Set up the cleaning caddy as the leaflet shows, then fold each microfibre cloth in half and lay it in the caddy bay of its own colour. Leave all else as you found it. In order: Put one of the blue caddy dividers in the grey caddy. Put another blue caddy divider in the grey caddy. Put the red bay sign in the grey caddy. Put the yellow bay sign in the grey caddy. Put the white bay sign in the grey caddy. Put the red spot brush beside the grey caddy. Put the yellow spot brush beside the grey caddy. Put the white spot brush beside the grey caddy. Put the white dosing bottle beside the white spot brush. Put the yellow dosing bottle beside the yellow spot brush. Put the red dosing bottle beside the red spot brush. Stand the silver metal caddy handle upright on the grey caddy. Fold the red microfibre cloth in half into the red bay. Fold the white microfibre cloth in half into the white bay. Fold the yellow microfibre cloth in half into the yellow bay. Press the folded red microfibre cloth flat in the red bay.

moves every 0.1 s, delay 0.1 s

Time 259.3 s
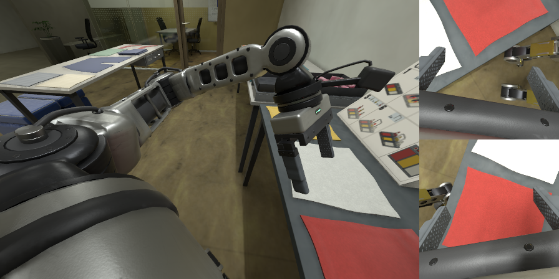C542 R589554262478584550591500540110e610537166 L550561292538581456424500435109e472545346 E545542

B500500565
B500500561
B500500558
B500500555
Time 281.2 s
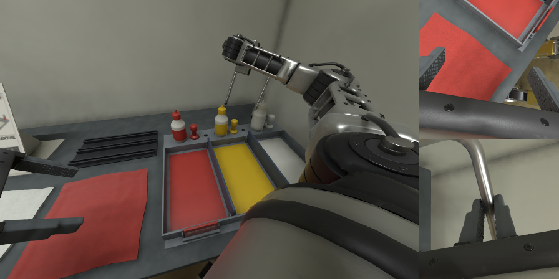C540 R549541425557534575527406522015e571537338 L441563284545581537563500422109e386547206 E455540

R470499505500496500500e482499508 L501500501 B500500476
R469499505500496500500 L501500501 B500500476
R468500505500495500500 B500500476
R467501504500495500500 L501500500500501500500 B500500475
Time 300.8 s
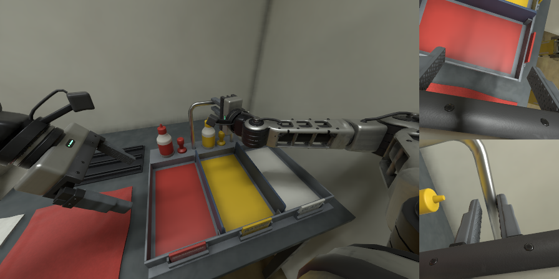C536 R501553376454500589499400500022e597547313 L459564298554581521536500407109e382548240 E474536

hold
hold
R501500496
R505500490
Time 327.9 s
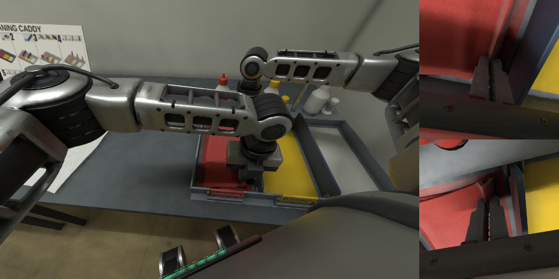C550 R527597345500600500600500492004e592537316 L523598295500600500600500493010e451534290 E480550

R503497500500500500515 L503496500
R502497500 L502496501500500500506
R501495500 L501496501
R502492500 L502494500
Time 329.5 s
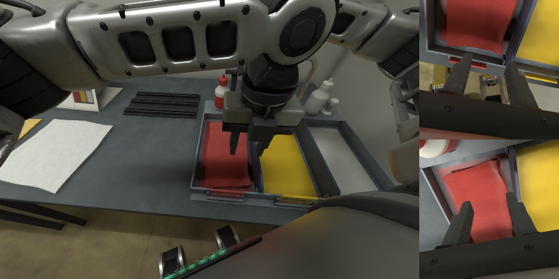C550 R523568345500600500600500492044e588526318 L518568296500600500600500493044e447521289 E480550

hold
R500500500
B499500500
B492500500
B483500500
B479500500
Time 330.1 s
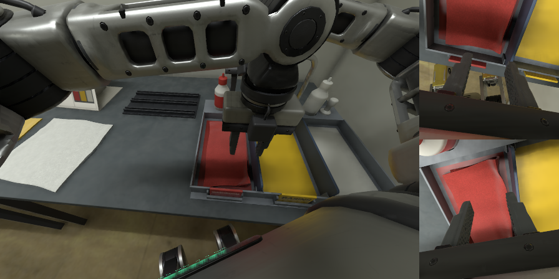C550 R523568345500600500600500492044e588526317 L518569296500600500600500493044e447520288 E480550

B485500500
B495500502
B501500508
B502500516
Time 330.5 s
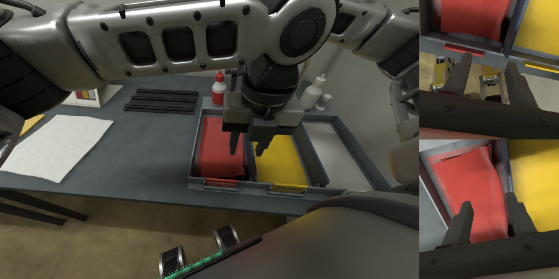C550 R523568345500600501600500492044e588526318 L518569296500600500600500493044e447521289 E480550

B500500525
B500500532
L499500500 B500500539
R499500501 B500500546
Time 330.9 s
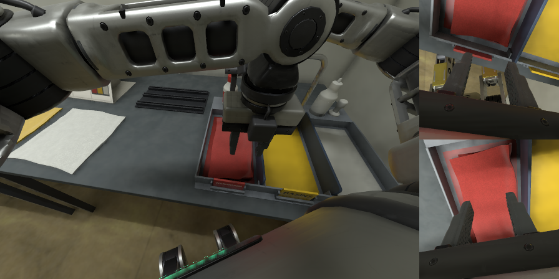C550 R523568345500600500600500492044e589526317 L518569296500600500600500493044e448521289 E480550

R499500500500499500500 B500500553
B500500559
B500500564
B500500569
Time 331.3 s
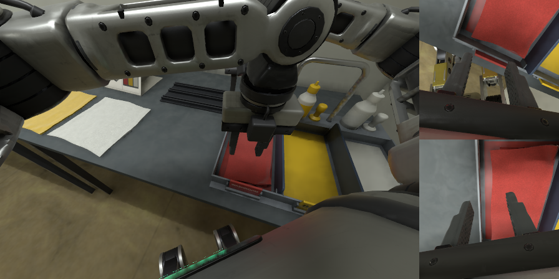C550 R523568345500600500600500493044e588526318 L518569296500600500600500493044e446521289 E480550

R499500500 B500500574
B500500577
B500500580
B500500582
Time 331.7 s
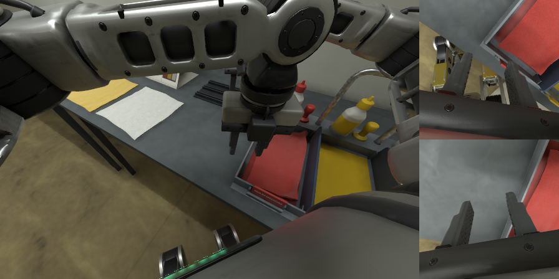C550 R522568345500600500600500493044e588526318 L518569296500600500600500493044e447521289 E480550

B500500584
B500500584
B500500584
B500500583
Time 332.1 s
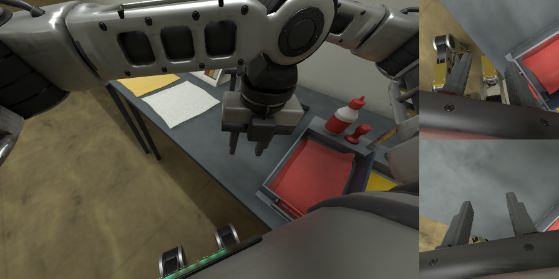C550 R522568345500600500600500493044e591526315 L518569296500600500600500493044e449521290 E480550

B500500582
B500500580
B500500577
B500500573
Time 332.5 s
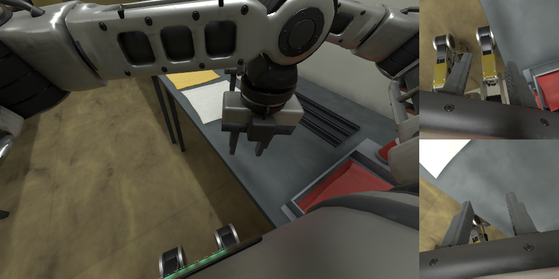C550 R522568345500600500600500493044e590526316 L518569296500600500600500493044e448521290 E480550

B500500568
B500500563
B500500557
B500500552
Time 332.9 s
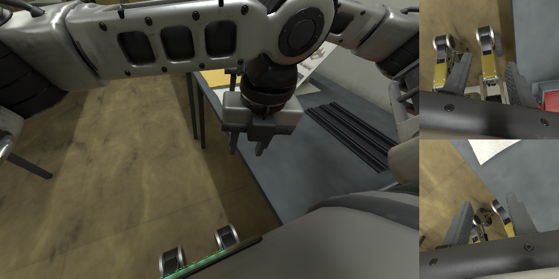C550 R522568345500600500600500493044e590526316 L518569296500600500600500493044e448521290 E480550

R501500500 B500500545
B500500538
B500500531
B500500523
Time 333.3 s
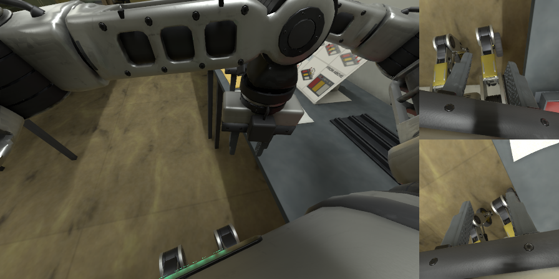C550 R523568345500600500600500493044e589526317 L518569296500600500600500493044e447521289 E480550

R501500500 B500500515
L501500500 B500500507
B504500502
B513500500
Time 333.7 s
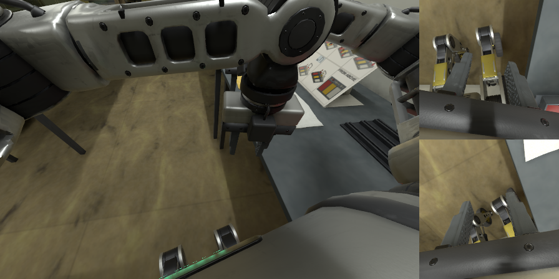C550 R523568345500600500600500493044e588527318 L518569296500600500600500493044e447521289 E480550

B525500500
B537500500
B548500500
B556500500
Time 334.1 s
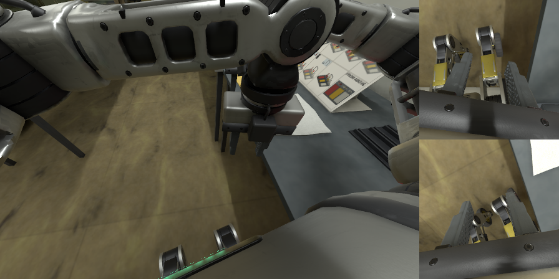C550 R523568345500600501600500493044e589527316 L518569296500600500600500493044e448521286 E480550

B561500500
B564500500
B566500500
R500500500 B565500500
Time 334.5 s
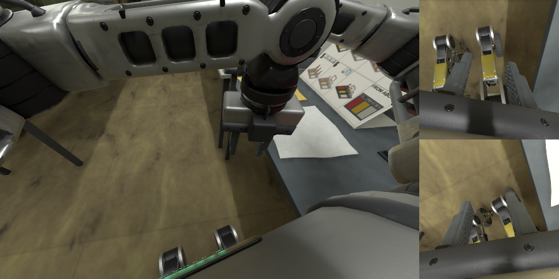C550 R523568345500600500600500493044e589527315 L518569296500600500600500493044e448521285 E480550

B561500499
B554500499
B546500500
B537500500
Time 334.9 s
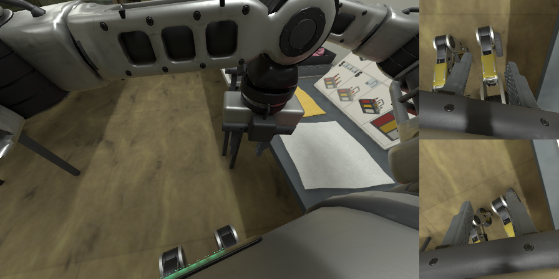C550 R523568345500600500600500493044e589526315 L518569296500600500600500493044e448521286 E480550

B526500500
B513500500
B503500499
B499500493
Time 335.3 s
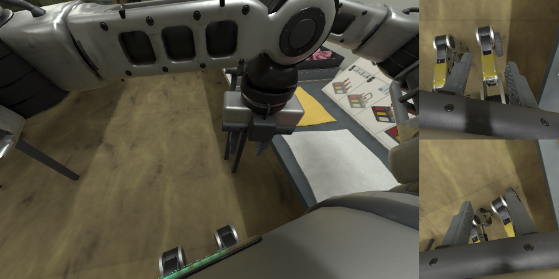C550 R523568345500600500600500493044e588526317 L518569296500600500600500493044e447521288 E480550

B500500486
B501500478
R501500500500501500500 B501500470
B500500463
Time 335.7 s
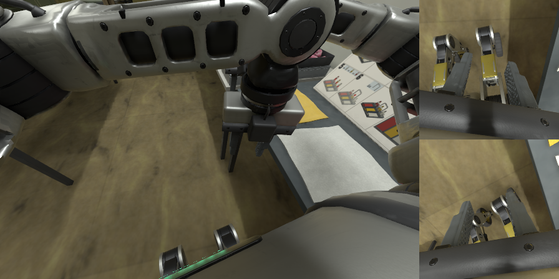C550 R523568345500600500600500493044e587526319 L518569296500600500600500493044e446521288 E480550

L501500499 B500500456
B500500450
B500500444
R501500500 B500500438
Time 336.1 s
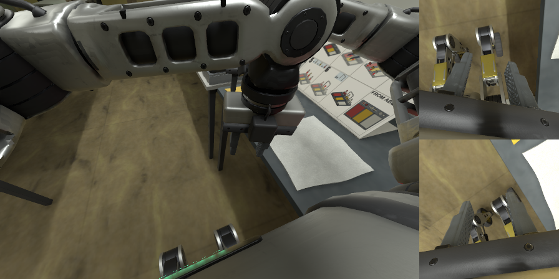C550 R523568345500600500600500492044e586526319 L518569296500600500600500493044e446521287 E480550

B500500433
B500500429
B500500425
B500500422
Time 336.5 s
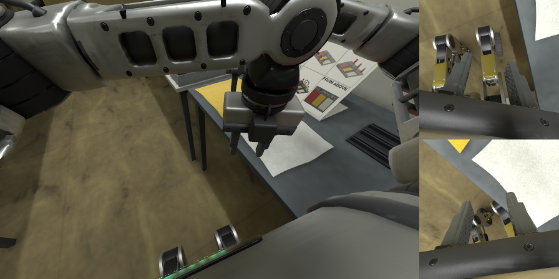C550 R523568345500600500600500492044e589526318 L518569296500600500600500493044e447521289 E480550

B500500419
B500500417
B500501416
B500500416
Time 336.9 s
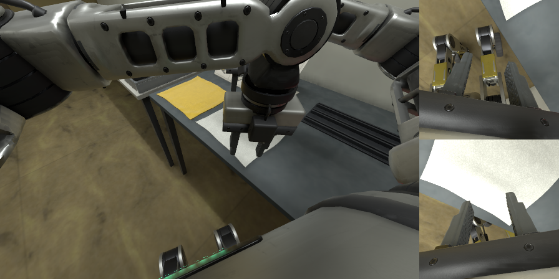C550 R523568345500600500600500492044e586527320 L518569296500600500600500493044e445521287 E480550

B500500416
L501500500 B500500416
B500500418
B500500421
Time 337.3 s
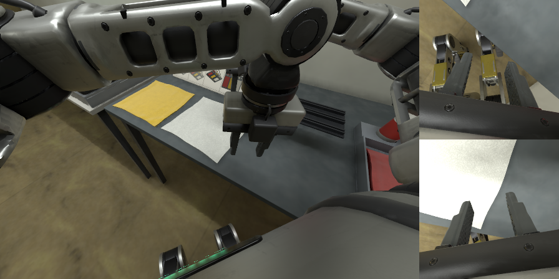C550 R523568345500600500600500492044e589527317 L518569296500600500600500493044e447521288 E480550

B500500424
B500500427
B500500432
B500500437
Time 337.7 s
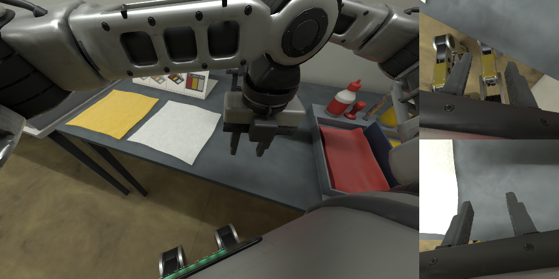C550 R523568345500600500600500492044e586527320 L519569296500600500600500493044e445521287 E480550

B500500442
L499500500 B500500448
B500500454
R499500500 B500500461
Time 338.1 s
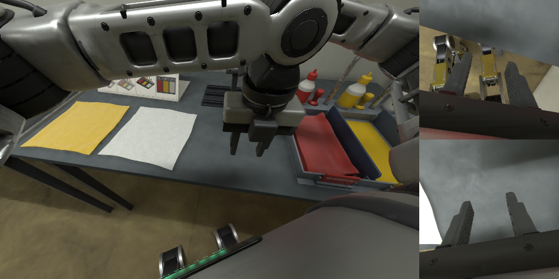C550 R523568345500600500600500492044e587527319 L518569296500600500600500493044e446521288 E480550

B500500468
B500500475
B500500483
R499500500 L499500500 B500500491
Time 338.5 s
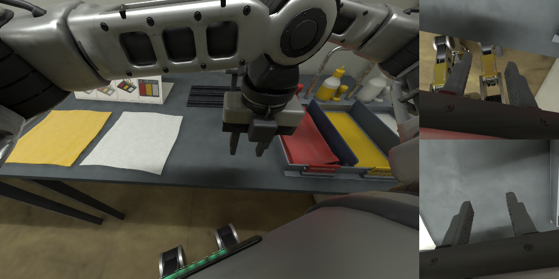C550 R523568345500600500600500492044e588527318 L518569296500600500600500493044e447521289 E480550

hold
hold
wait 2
E507499
E529496
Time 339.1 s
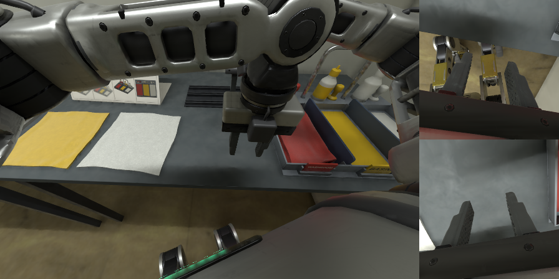C550 R523568345500600500600500492044e588527318 L518569296500600500600500493044e447521289 E480550

E560491
E586488
E595486
E582488
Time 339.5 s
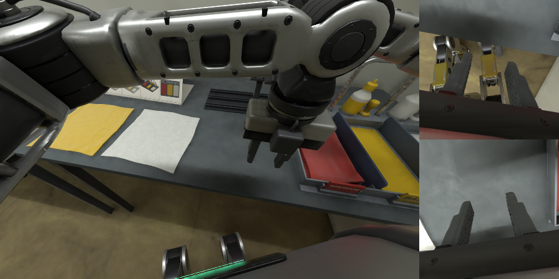C549 R539568340500600500597500478044e600527304 L527569292500600500598500478044e455521295 E488549

E552492
hold
hold
hold
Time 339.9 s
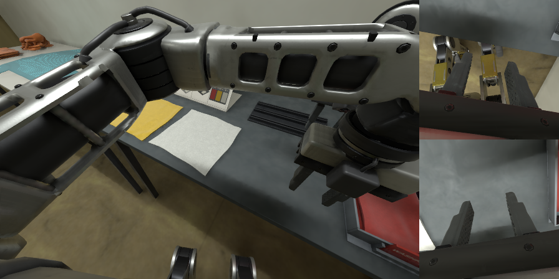C546 R572569321500600500585500447044e618528267 L545570280500600500585500448044e478522306 E507546

hold
hold
hold
R497501502500496500500 L492501506500497500500
R494502504500492500500 L484501513500492500500
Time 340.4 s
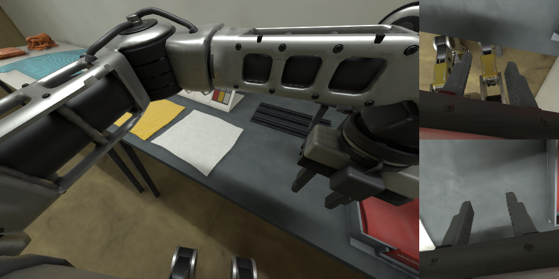C546 R573569320500600500585500447044e618528266 L545570279500600500585500447044e479522306 E508546

R491502507500488500500 L474501522500488500500
R490502508500485500500 L466501526500485500500
R489503509500483500500 L462502529500483500500
R489503509500482500500 L462502531500483500500
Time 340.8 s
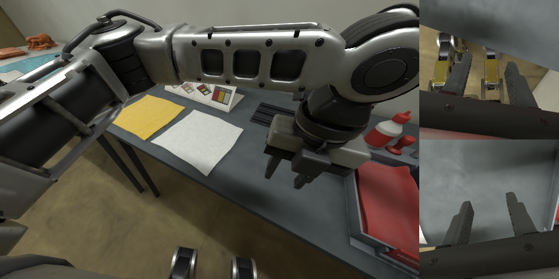C546 R569570323500600500593500464044e616528269 L533570289501600500594500465044e467523311 E508546

R488502508500482500500 L463500532500483501500
R487502508500483500500 L464498531500483501500
R486502508500483500500 L464500530500483500500
R486503508500483500500 L463503530500483500500e458501500
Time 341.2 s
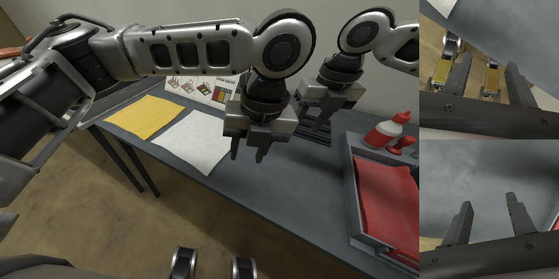C546 R564571327500600500599500490044e612529274 L517570302500600500599500489044e449524315 E508546

R484504507500483500500 L464506531500483501500
R481505507500483500500 L466506532500484501500
R477507508500482501500 L468507533500483500500
R474508508500482500500e484500515 L469507533500483500500
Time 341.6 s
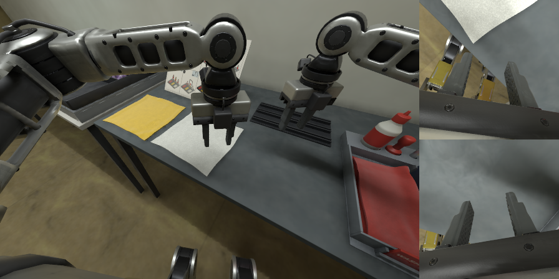C546 R556573330500600500599500516044e607529279 L502573316500600500599500514044e432525314 E508546

R471510508501483500500e482500516 L471509534500483500500
R468511507501483500500 L473511536500482500500
R467513506500483500500 L474514537500482500500
R466514506500483500500 L475517538500482501500
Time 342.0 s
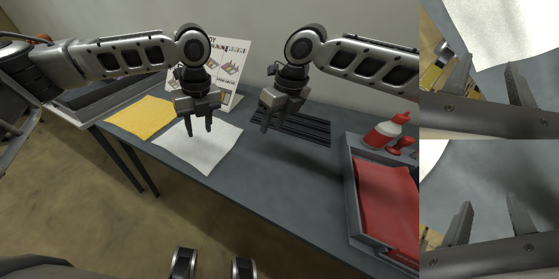C546 R545577333500600501592500538044e600531286 L491577328500600500593500537044e421529312 E508546

R465513506500483500500 L476516539501482501500
R463513506500482500500 L476515539501483500500
R462513505500482500500 L476513540501483500500
R461513504500483500500e470504513 L476512540500482500500
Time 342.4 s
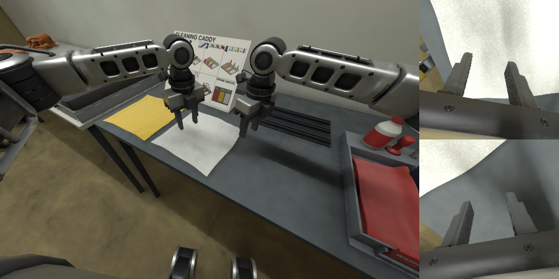C546 R530583335500600500579500561044e588534294 L480583345500600500580500560044e417532311 E508546

R461514505500483501500e468503512 L476512540500482500500
R462514506501484501500 L477513538501483500500
R471510505501487500500 L484510528501487500500
R483506504500492500500 L491505517501492500500
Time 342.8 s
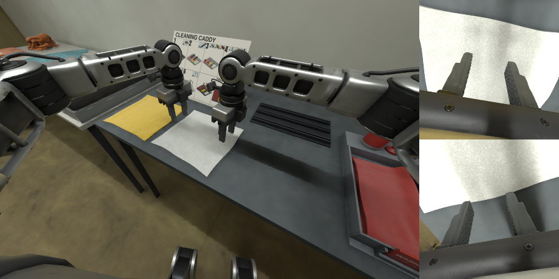C546 R511590338500600500560500580044e574536299 L469590363500600500559500581044e419535311 E508546

R493502503 L497501508
R498501501500499500500
L501500500500500500500
hold
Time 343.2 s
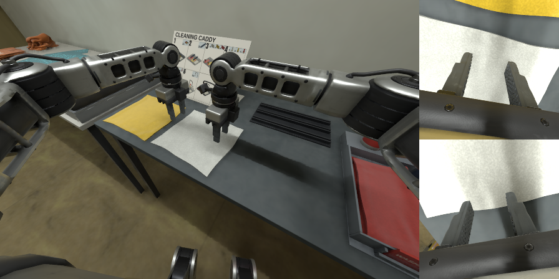C546 R508591339500600500555500583044e569537300 L467591366500600500556500583044e420536312 E508546

R501501500 L501502500
R503509500 L502509498
R504518500501500501500 L503518497
R504521501 L504522497e502507501
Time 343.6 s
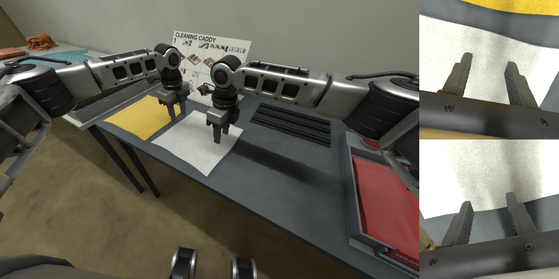C546 R509592339500600500555500583044e570537300 L468592366500600500555500583044e420537312 E508546

R504519501 L505521499e504506501
R502517500 L503517500
R501513500 L500513500
R500509499 L499509500
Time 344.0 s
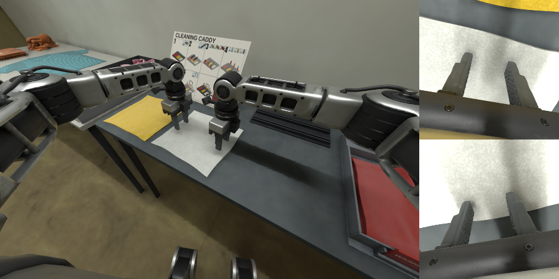C546 R510601339499600501555500583044e571542299 L469601366500600500555500583044e421540312 E508546

R500505499 L499506500
hold
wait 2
R500501500 L500501500
R500502500 L500502500
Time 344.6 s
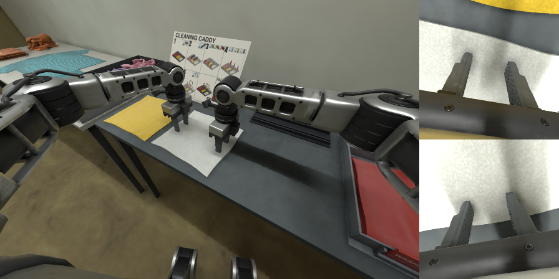C546 R510604339499600501555500583044e571544299 L469604366500600500555500583044e421542312 E508546

R500503500 L500503500
R500504500
R500504500499500500493 L500503500500500500493
R500504500
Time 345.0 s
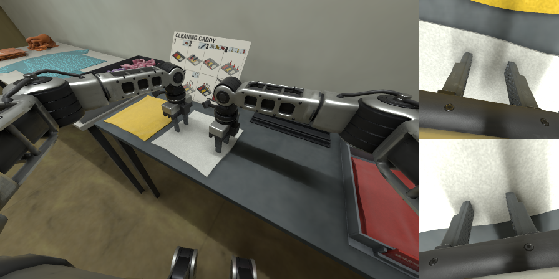C546 R510604339499600501555500583044e571544299 L469604366500600500555500583044e421542312 E508546

L500504500
R500504500500500500504
hold
R500504500500500500497
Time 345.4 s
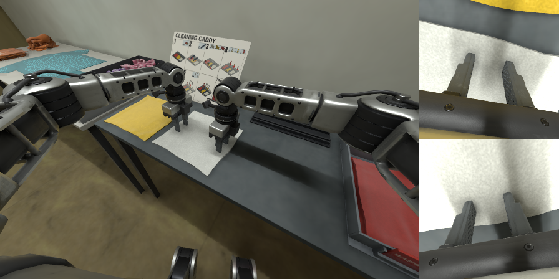C546 R510604339499600501555500583038e571544299 L469604366500600501555500583037e421542312 E508546

hold
R500503500
R500503500499500500494 L500504500499500500492
R500504500
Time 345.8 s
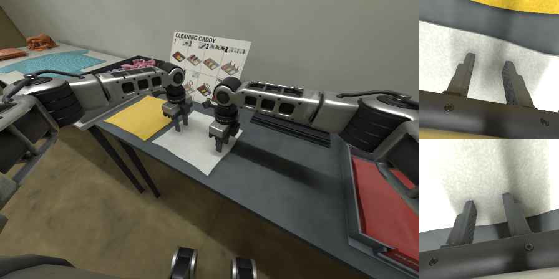C546 R510604339499600501555500583036e571544299 L469604366500600501555500583037e421542312 E508546

hold
hold
R500504500500500499491 L500503500500500500491
L500504500
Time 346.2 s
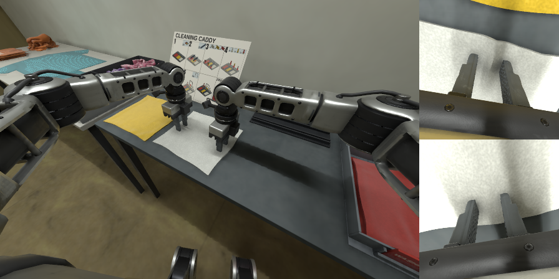C546 R510604339499600500555500583022e571544299 L469604366500600500555500583022e422542312 E508546

hold
hold
R501503500500500500492 L500504500500500500492
hold
R501504501
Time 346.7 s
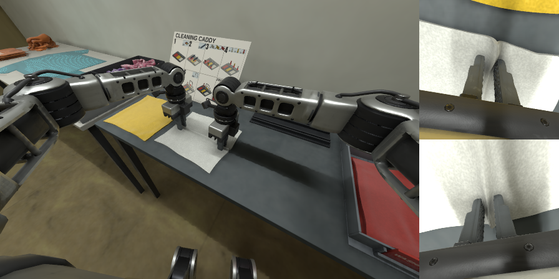C546 R510604339500600501555500583015e571544299 L469604366500600500555500583014e421542312 E508546

hold
R501504501499501500494 L499504500499500500494
hold
R501504500500500500497 L499504500500500501497
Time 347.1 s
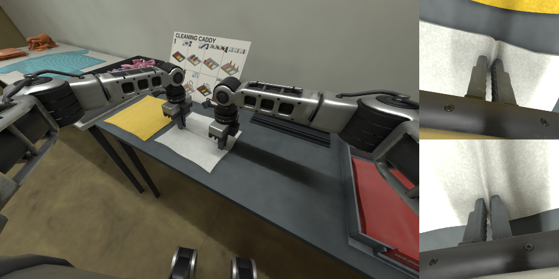C546 R510604339499600500556500583008e571544299 L469604366500600500555500583008e421542312 E508546

hold
hold
L499504500499500500500
hold
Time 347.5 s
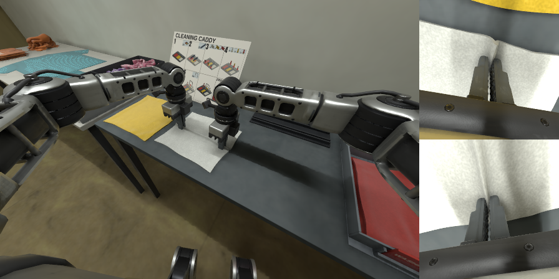C546 R510604339499600501556500583005e571544299 L469604366500600501555499583005e421542312 E508546

R501504500499500499490 L499504500499500500490
hold
hold
R501504500500500500500
